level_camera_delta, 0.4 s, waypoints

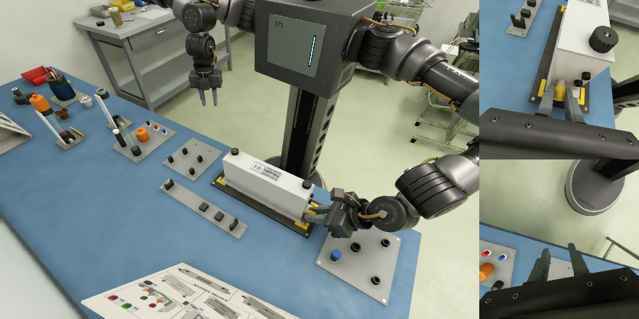R -136 491 764, 0 100 0, 100 0 -5, 34. L 179 582 323, -59 71 40, 56 0 83, 19. Base. Camera 623, -3 73 68, 100 4 0

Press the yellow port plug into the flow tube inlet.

R499501501499501500500 L504501497500501499490 B500500499
